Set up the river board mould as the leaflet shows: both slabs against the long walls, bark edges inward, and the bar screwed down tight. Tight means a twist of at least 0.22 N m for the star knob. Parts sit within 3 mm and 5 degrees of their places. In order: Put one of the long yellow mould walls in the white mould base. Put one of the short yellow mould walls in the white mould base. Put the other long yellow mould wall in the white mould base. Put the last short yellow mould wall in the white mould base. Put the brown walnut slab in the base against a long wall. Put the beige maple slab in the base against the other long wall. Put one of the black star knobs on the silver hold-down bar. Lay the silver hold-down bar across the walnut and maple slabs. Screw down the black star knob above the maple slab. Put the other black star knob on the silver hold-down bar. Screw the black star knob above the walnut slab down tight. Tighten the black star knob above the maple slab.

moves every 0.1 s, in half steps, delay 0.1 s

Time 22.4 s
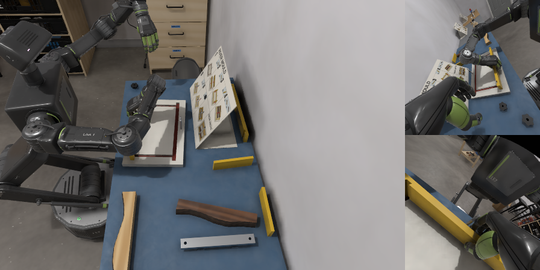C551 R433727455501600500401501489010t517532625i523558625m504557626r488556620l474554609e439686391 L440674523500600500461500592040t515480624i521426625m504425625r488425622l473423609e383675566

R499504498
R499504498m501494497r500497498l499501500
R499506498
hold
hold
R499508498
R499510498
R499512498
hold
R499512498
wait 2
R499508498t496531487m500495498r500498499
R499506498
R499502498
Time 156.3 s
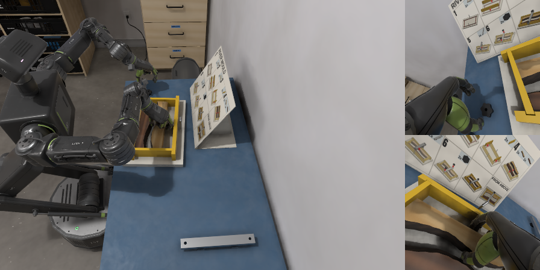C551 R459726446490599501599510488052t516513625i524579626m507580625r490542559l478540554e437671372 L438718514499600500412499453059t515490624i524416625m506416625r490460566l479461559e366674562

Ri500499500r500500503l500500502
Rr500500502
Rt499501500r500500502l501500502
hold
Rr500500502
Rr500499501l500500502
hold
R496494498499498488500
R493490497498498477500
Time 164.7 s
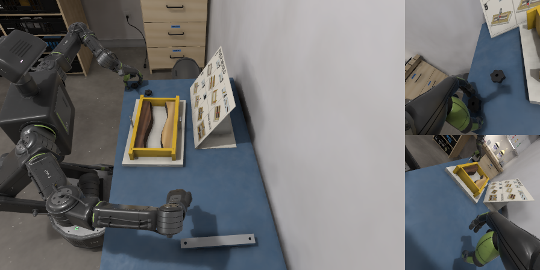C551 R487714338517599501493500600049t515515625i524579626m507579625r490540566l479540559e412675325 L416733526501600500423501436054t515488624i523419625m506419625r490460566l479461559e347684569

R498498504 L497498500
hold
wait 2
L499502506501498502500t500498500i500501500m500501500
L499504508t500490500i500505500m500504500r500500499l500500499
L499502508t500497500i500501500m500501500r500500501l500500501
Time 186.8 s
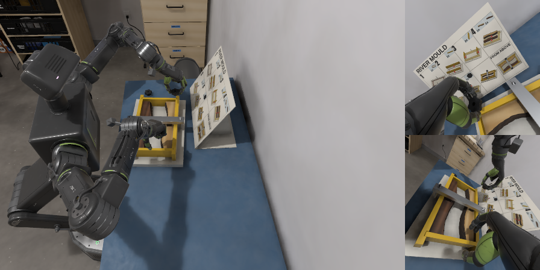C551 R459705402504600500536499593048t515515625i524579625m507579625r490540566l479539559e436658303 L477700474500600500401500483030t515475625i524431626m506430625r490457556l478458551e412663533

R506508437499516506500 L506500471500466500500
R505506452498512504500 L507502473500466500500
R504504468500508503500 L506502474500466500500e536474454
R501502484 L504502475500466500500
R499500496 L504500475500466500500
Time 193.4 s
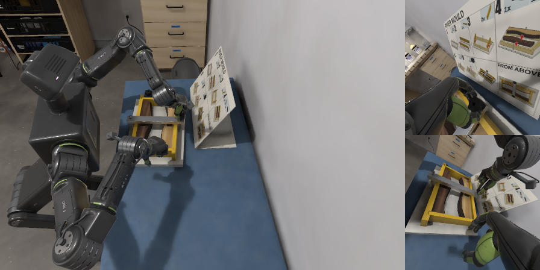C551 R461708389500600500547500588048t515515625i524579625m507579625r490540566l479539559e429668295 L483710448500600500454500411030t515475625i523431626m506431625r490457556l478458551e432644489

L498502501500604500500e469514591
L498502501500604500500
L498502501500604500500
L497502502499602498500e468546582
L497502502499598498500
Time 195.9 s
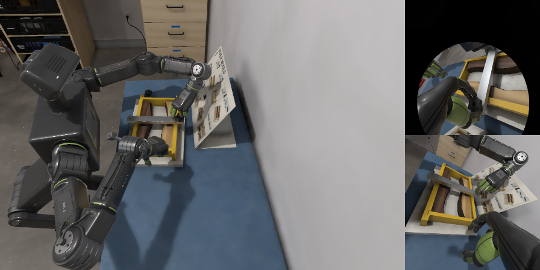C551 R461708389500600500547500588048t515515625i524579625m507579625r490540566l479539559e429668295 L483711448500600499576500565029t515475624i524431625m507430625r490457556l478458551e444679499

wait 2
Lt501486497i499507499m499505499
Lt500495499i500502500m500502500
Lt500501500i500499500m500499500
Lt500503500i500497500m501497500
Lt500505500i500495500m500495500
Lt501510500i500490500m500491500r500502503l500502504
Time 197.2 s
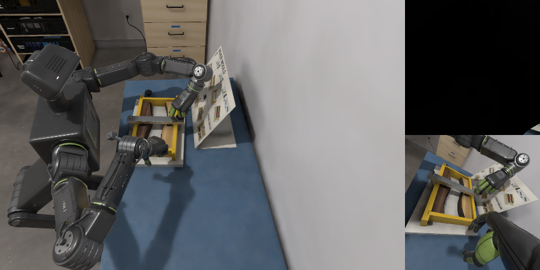C551 R461708389500600500547500588048t515515625i524579625m507579625r490540566l479539559e429668295 L483711448500600500579501561049t515485625i523421625m506421625r490460562l479461556e444679497

Ll500500502
Lr500500502
Lr500500502
Lr500500502l500500501
L497498502500494500500r500500502
L497498502502474499500
L497498502502450499500
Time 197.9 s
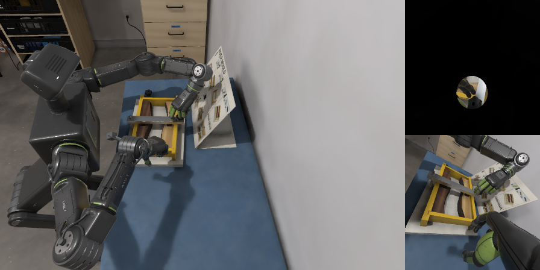C551 R461708389500600500547500588048t515515625i524579625m507579625r490540566l479539559e429668295 L483711448500600500573500568049t515485625i523421625m506421625r490460566l478461560e443679499

L497498502499426498500e467500570
L498498501497410500500
L497498502498402501500
L498498501500400500500e445484574
L498498501499402498500
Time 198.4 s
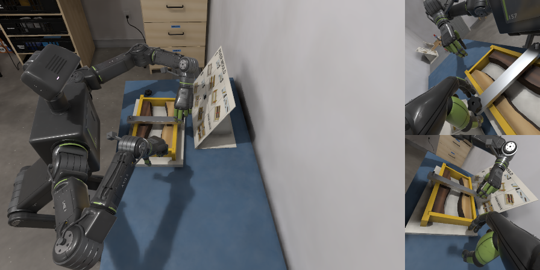C551 R461708389500600500547500588048t515515625i524579625m507579625r490540566l479539559e429668295 L483711448499600501499499600049t515485625i523421625m506421625r490460566l478461560e432678519

L497496500499402498500
L497498500499406498500e453446531
L497496500499412498500
L497496502499414498500e473436497
L497498500499414498500
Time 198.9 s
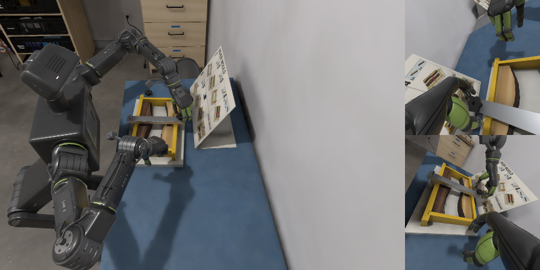C551 R461708389500600500547500588048t515515625i524579625m507579625r490540566l479539559e429668295 L483711448500600501428499569049t515485625i523421625m506421625r490460566l478461560e422667526

L497498500498412501500
L498498501498408501500
L500498500500406500500e522444438
L500498500500402500500
L500498500500400500500
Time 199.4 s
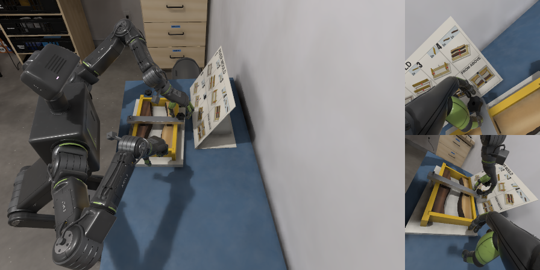C551 R461708389500600500547500588048t515515625i524579625m507579625r490540566l479539559e429668295 L483711448500600499402500481049t515485625i523421625m506421625r490460566l478461560e425650512

L497500500501400502500e535468408
L497498500501400502500
L497498500501400502500e530486407
L497500502501400502500e526492410
L497498502501402502500
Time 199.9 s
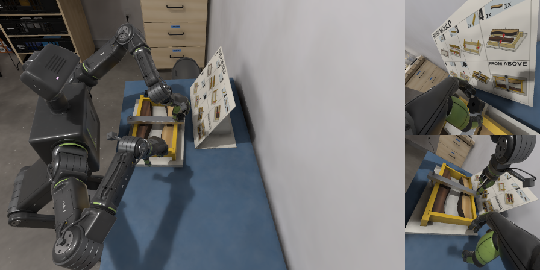C551 R461708389500600500547500588048t515515625i524579625m507579625r490540566l479539559e429668295 L484711448500600500458500409049t515485625i523421625m506421625r490460566l478461560e433644488

L497498500500410500500
L497500500500428500500
L497500500500452500500e520530480
L497498502500478500500
hold
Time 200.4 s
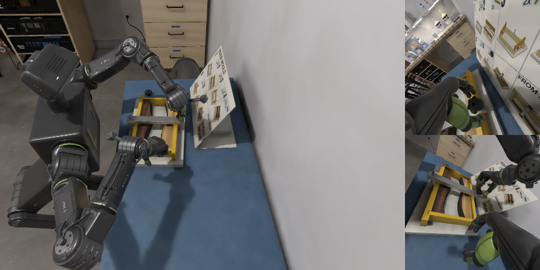C551 R461708389500600500547500588048t515515625i524579625m507579625r490540566l479539559e429668295 L483711448500600500514500401049t515485625i523421625m506421625r490460566l478461560e439650479

hold
hold
Lt500495500i500505500m500505500
hold
Lt500495500i500505500
Lt500495500i500505500m500505500
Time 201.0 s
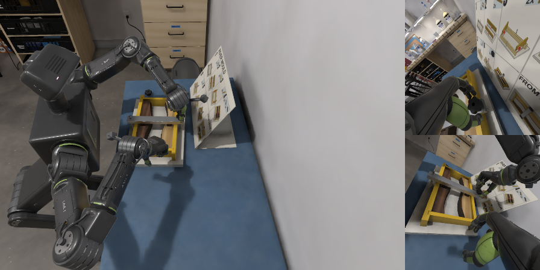C551 R461708389500600500547500588048t515515625i524579625m507579625r490540566l479539559e429668295 L483711448500600500514500401040t515481625i523426625m506425625r490460566l478461560e439650479

Lt500496500i500505500m500505500
Lt500495500i500505500
Lt500495500i500505500m500505500
Lt500497499i500501500m500501500
Lt501491498i500504499m500504499r500500498l501500498
Lt501484496i499507498m500506498r500500497
Lt501482495i499508498m500508497l501500497
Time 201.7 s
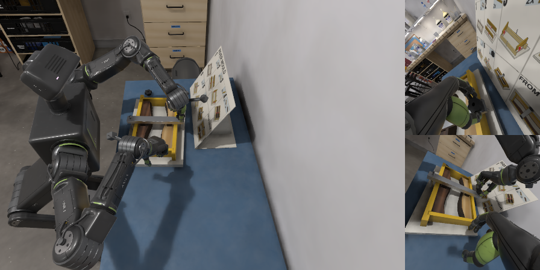C551 R461708389500600500547500588048t515515625i524579625m507579625r490540566l479539559e429668295 L483711448500600500514500401032t515477625i524430626m506430626r490460566l479461559e438650479

Lt501482495i499509498m500509497r500500497
Lr500500497l500500498
Li499510498l500500498
Lr500500497l500500498
L498498501500510500500
L498498501500532500500r500499497l500499498e483474504
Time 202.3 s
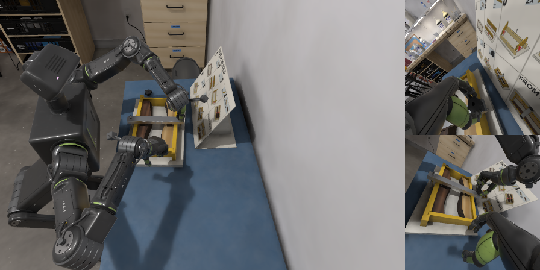C551 R461708389500600500547500588048t515515625i524579625m507579625r490540566l479539559e429668295 L483711448500600500513500401029t515476624i524431626m507431625r490460560l479461555e438650479

L498498501500558500500
L497498502498580501500
L497498502498594501500t502482496r499499498l500499498
L497498502499598498500
L498498501499598498500
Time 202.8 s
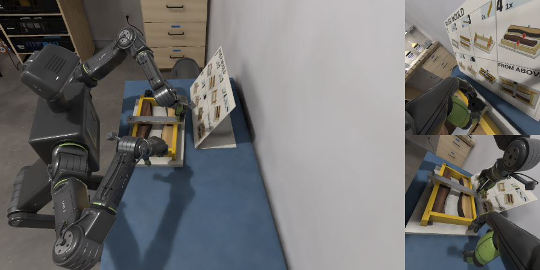C551 R461708389500600500547500588048t515515625i524579625m507579625r490540566l479539559e429668295 L483711448500600500448500415029t516476624i524431626m507431625r490459557l479459552e432645493

L498498501500598500500
L498498501500598500500r500498499e467522588
L497498502500598500500
L497500502498598501500
L497500502498596501500e471548570
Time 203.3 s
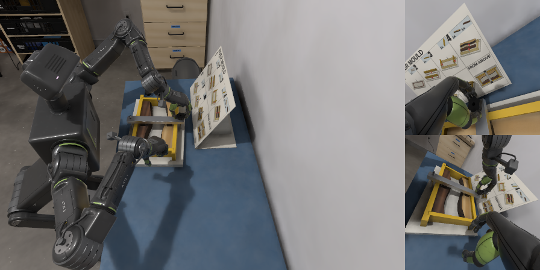C551 R461708389500600500547500588048t515515625i524579625m507579625r490540566l479539559e429668295 L483711448500600501402500483029t516476625i524431626m507431625r490457556l478459551e425650512

L497500502500592500500
L497500502499586498500
L497500502498580501500e497546527
L497500502500580503500
L497500502498584501500t500483495e521548502
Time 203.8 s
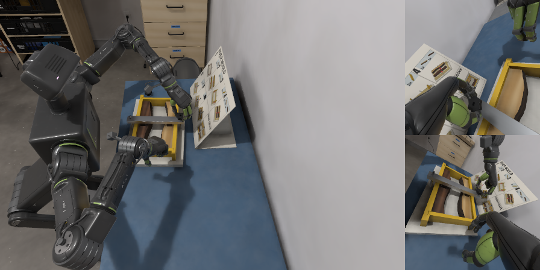C551 R461708389500600500547500588048t515515625i524579625m507579625r490540566l479539559e429669295 L483711448501600501422500563029t516475624i524431626m507431625r490457556l478459551e421663525

L497500502498588501500
L498502504500594503500
L498502504500598503500
L498500504501600502500e556526438
L498500504501600502500
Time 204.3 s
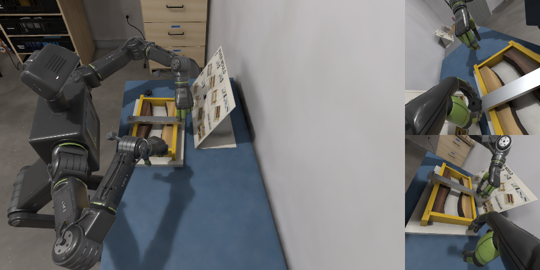C551 R461708389500600500547500588048t515515625i524579625m507579625r490540566l479539559e429668295 L483711448501600500496500600029t516475624i524430626m507431625r490457556l478459551e430676520

L498502504501600502500t499484496i499511497
L497500502501590502500e546498416
L497500502501570502500
L497500502501546502500
L497500502502522499500
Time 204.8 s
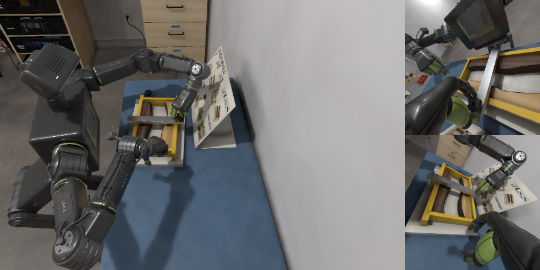C551 R461708389500600500547500588048t515515625i524579625m507579625r490540566l479539559e429668295 L483711448500600499572501569029t515475624i524431626m507431625r490457556l478459551e443678501

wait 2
Lt501487497i499508498m499507498
Lt501495499i500503499m500503499
Lt500501500i500499500m500499500
Lt500503500i500497500m500497500
Lt500505500i500495500m500495500
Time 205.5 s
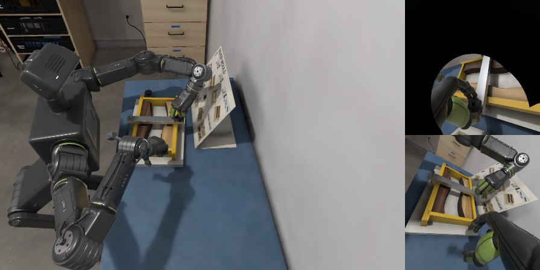C551 R461708389500600500547500588048t515515625i524579625m507579625r490540566l479539559e429668295 L483711448500600500579500562031t514476624i524430625m507430625r490457556l478459551e444677498

Lt501509500i500491500m500491500r500501502l500501503
L498498501t501507500i500494500m500494500r500502506
Lt501504500r500502504l501503504
Lr500503504l501501505
Lr500502504
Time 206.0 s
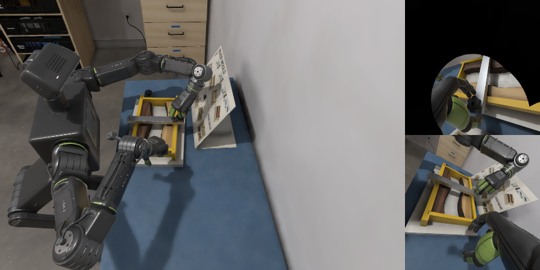C551 R461708389500600500547500588048t515515625i524579625m507579625r490540566l479539559e429668295 L483711448500600500579500562048t515485624i524422625m507422625r490459560l478460554e444677498

hold
Ll500500502
Lr500500502
L498498501500496500500t500499500r500499501
L498498501500478500500r500499501
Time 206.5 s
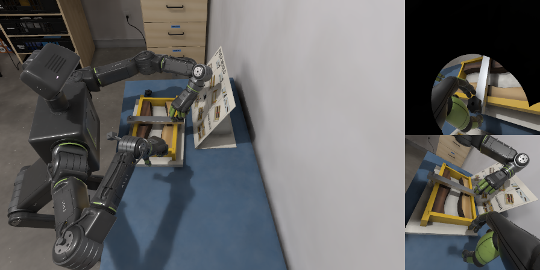C551 R461708389500600500547500588048t515515625i524579625m507579625r490540566l479539559e429668295 L483711448500600500579500562048t515485624i524422625m507422625r490461565l479461559e444677498

L498498501500452500500r500499501e481500543
L498498504500428500500
L497498502498410501500e455496581
L497496502497402500500
L497496502499400498500
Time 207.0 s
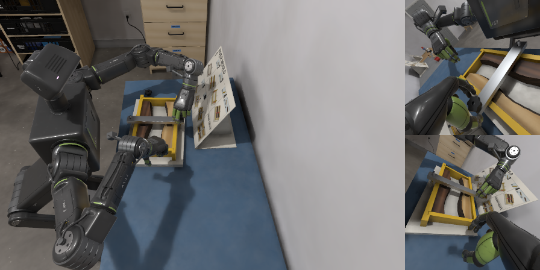C551 R461708389500600500547500588048t515515625i524579625m507579625r490540566l479539559e429668295 L484711448500600501529499596047t515484624i524422625m506422625r490460566l479461559e437677511

L497498502499400498500e443470561
L497496500499402498500
L497496500499408498500e454444525
L498496501499414498500e463432510
L498498501497416500500
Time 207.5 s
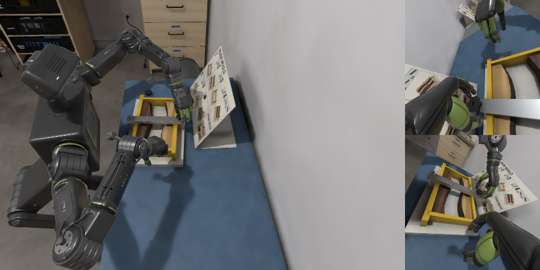C551 R461708389500600500547500588048t515515625i524579625m507579625r490540566l479539559e429668295 L483711448500600501436499577047t515484624i524422625m506422625r490460566l479461559e421664525

L497498500497418500500
L497498500500416500500e493434463
L498496501500414500500
L497496500500410500500
L498498501500406500500e523446422
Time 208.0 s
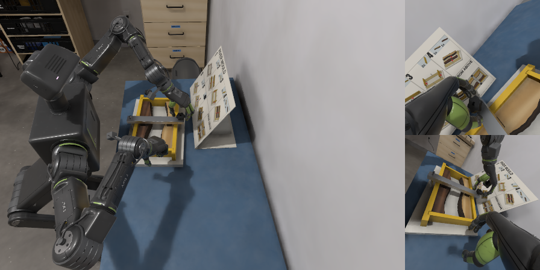C551 R461708389500600500547500588048t515515625i524579625m507579625r490540566l479539559e429668295 L483711448500600500400500507047t515484624i524422625m506422625r490460566l479461559e420648515

L500498500500402500500
L498498501500400500500
L498500501501400502500e532478403
L498500501501400502500
L497498500500400500500
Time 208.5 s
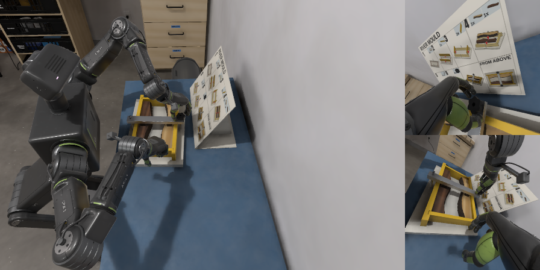C551 R461708389500600500547500588048t515515625i524579625m507579625r490540566l479539559e429668295 L484711448500600500429500430047t515484624i524422625m506422625r490460566l479461559e427640496

L496498501498400501500e530510422
L496500501500404503500e532524435
L497500500501422502500e538544463
L497500500500442500500e535550487
L497500502500468500500
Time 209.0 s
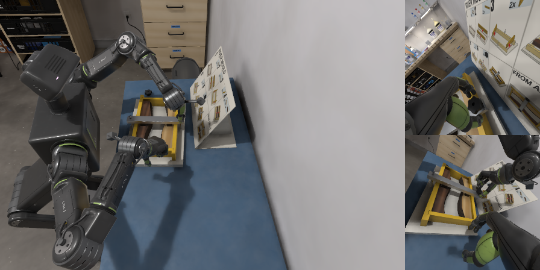C551 R461708389500600500547500588048t515515625i524579625m507579625r490540566l479539559e429668295 L483711448500600500510500400047t515484624i524422625m506422625r490460566l479461559e437647478

L497500502500490500500
hold
hold
Lt500495500i500505500m500505500
hold
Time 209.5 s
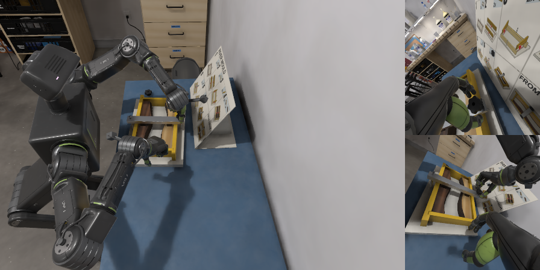C551 R461708389500600500547500588048t515515625i524579625m507579625r490540566l479539559e429668295 L483711448500600500514500401047t515484624i524422625m506422625r490460566l479461559e438648478

Li500505500m500505500
Lt500496500i500505500m500505500
Lt500496500i500505500m500505500
Li500505500m500505500
Lt500496500i500505500m500505500
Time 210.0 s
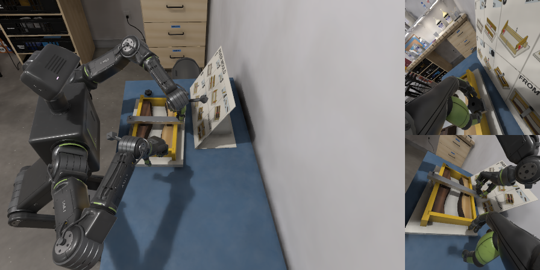C551 R461708389500600500547500588048t515515625i524579625m507579625r490540566l479539559e429668295 L483711448500600500514500401032t515478625i524431626m507431626r490460566l479461559e438648478

Lt500495499i499503499m500502499
Lt501488497i499505498m500505498r500500497l500500498
Lt501482496i499508498m499507497l501500497
Lt501483496i499508498r500500497
Lt501483496i499509498m499509497r500500497l501499497
Lm500509497r500500497
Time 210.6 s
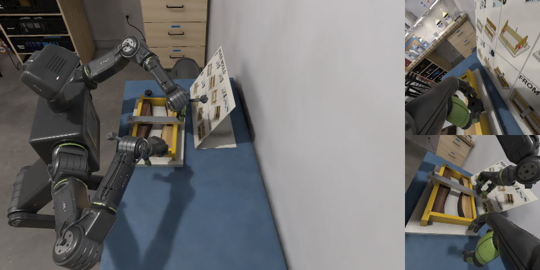C551 R461708389500600500547500588048t515515625i524579625m507579625r490540566l479539559e429668295 L483711448500600500514500401030t515476624i524431625m506431625r490460563l479461557e438649478

Ll500500498
Lr500500497l500500498
L498496501500502500500
L498496501500522500500e492488506
L498498501500548500500r500499498l500499498e480470514
L497498502500572500500
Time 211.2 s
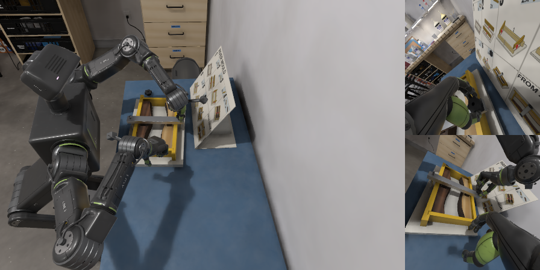C551 R461708389500600500547500588048t515515625i524579625m507579625r490540566l479539559e429668295 L483711448500600500507500400030t515476624i524431625m506431625r490460559l479460553e437647479

L497498502500590500500
L498498501499596498500r500499499l500499499
L498498501497598500500
L498498501500598500500
L498498501500598500500r499499499
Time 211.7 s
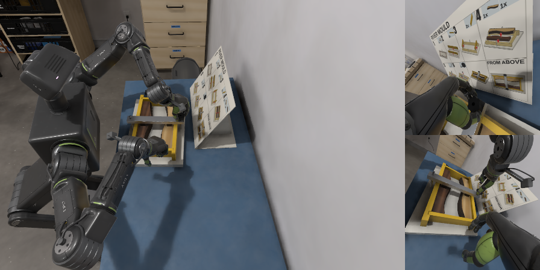C551 R461708389500600500547500588048t515515625i524579625m507579625r490540566l479539559e429668295 L483711448500600500425500434030t516476624i524431625m506431625r490458557l478458551e429644500

L498496501500598500500e465528589
L498496501500598500500
L497498502500596500500
L497498502497594500500e475550565
L497496502498590501500
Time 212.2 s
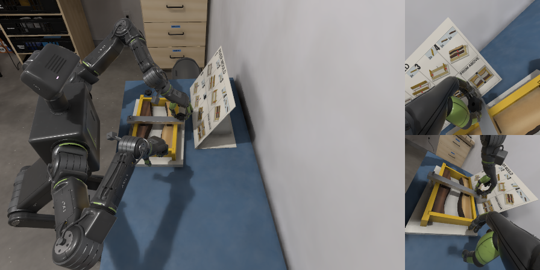C551 R461708389500600500547500588048t515515625i524579625m507579625r490540566l479539559e429668295 L483711448500600501402500521030t516476624i524431625m506431625r490458556l478458551e421655521

L497496502500584500500
L497498502498580501500e504544519
L497496502498580501500
L497496502498582501500
L497496502498588501500
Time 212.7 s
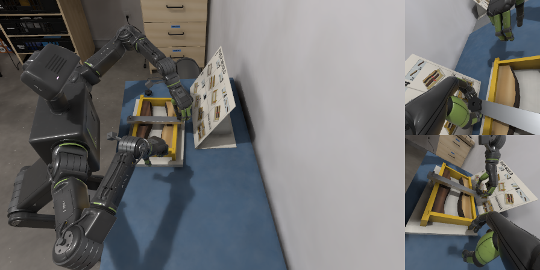C551 R461708389500600500547500588048t515515625i524579625m507579625r490540566l479539559e429668295 L484711448500600501440500580029t516475624i524431625m506431625r490458556l478458551e422666526

L497496502500596503500e549542462
L497496502501600502500
L497496502500600500500t499485496i499511498r500499500
L497498502500600503500e555512419
L497498502501598504500
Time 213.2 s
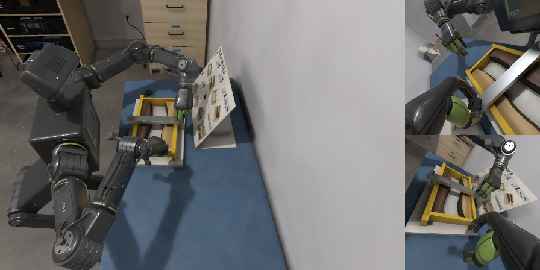C551 R461708389500600500547500588048t515515625i524579625m507579625r490540566l479539559e429668295 L484711448502600500525500597029t516475624i524430625m506431625r490458556l478458551e435677515

L497496502501580502500
L497496502501560502500
L497498502501534502500
hold
hold
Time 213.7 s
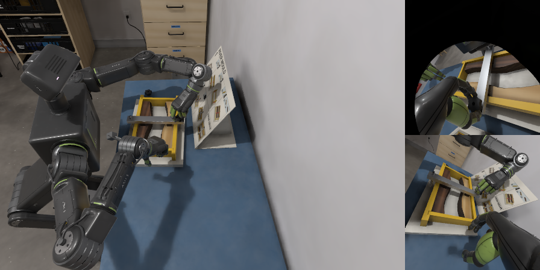C551 R461708389500600500547500588048t515515625i524579625m507579625r490540566l479539559e429668295 L483711448501600499578500563029t516475624i524431626m506431625r490457556l478458551e444678498

Lt500488497i499508498m500507498
Lt500495499i499503499m500503499
Lt500501500i500499500m500499500
Lt500503500i500497500m500497500
Lt500505500i500495500m500496500
Lt500509500i500491500m500492500r500500503l500500502
Lt500507500i500493500m500494500r500502506l500501503
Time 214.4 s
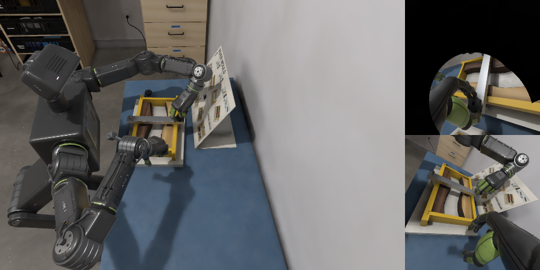C551 R461708389500600500547500588048t515515625i524579625m507579625r490540566l479539559e429668295 L484711448500600499578500562037t515479624i524426626m507427626r490457556l478458551e444678498

Lt500504500i500497500r500501504l501502506
Lr500503504l500501504
Lr500501504
Lm500501500r500502503l500500502
Lr500500502
